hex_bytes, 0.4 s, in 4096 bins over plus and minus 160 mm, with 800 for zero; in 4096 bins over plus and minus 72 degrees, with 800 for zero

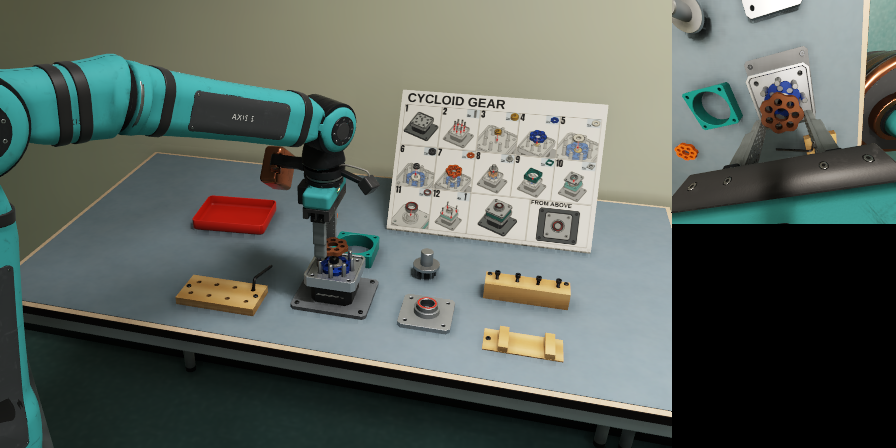R -23 636 1061, 0 100 0, -26 0 -96, 54. Camera 749, 0 49 87, 100 1 0

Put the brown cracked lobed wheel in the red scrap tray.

5AD6097977FC8028DB97E
